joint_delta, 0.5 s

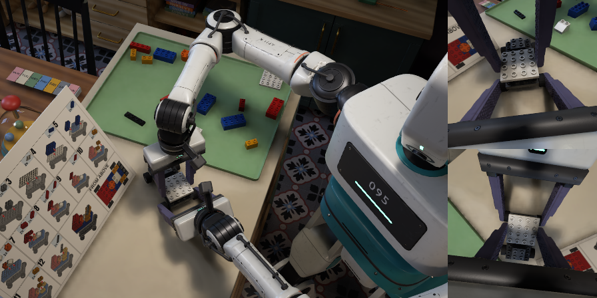R joints 62 75 -61 120 -95 95 -46, 373 -349 68, 0 0 -100, 100 -3 0, 63. L joints 75 -12 -102 72 85 -27 -8, 372 -330 20, -1 -76 -64, -100 1 0, 89. Torso joints 356. Base. Camera 658 230 1110, -34 -48 -81, -85 52 5

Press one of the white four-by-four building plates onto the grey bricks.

R497507500501502495495490 L500501501500502501498490 B500500500
